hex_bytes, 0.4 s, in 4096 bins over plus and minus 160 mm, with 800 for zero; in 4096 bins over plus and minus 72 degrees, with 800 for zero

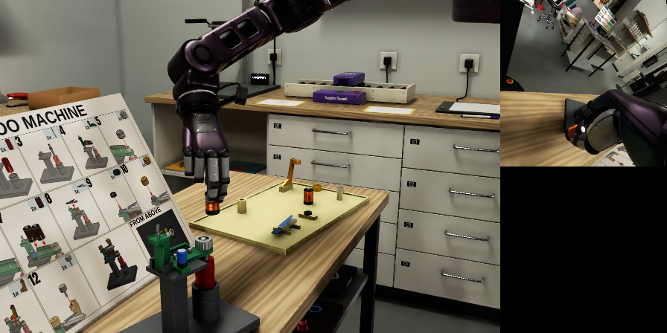R -55 257 777, -3 100 -1, 28 0 -96, 13, tips 13 25 104, 20 50 105, 5 52 105, -8 35 49, -18 35 44. Base. Camera 402, 0 27 96, 100 0 0

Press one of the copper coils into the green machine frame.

5C7BF66D07FA7F27A9FFF800800800800800800800800800800800800800800800800800800
